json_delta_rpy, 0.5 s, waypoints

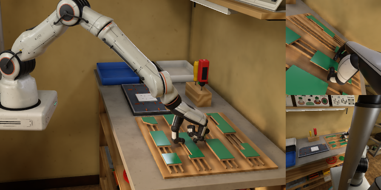R 755 -188 19, 0 -1 -100, 98 20 0, 17, tips 24 39 155, 24 94 157, 9 61 93, -14 58 83, -30 58 75. Base. Camera 531 -1602 726, 3 94 -34, 100 -2 3

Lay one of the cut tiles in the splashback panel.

{"arm": {"position": {"x": 4.4, "y": 37.4, "z": 33.3}, "grip": 0.03, "thumb": {"thumb_x": 0.9, "thumb_y": 10.3, "thumb_z": -3.5}, "index": {"index_x": 1.1, "index_y": -9.9, "index_z": -3.5}, "middle": {"middle_x": 0.0, "middle_y": 3.0, "middle_z": -4.0}, "ring": {"ring_x": -1.0, "ring_y": 2.6, "ring_z": -4.0}, "little": {"little_x": -0.3, "little_y": 1.7, "little_z": -2.7}}}
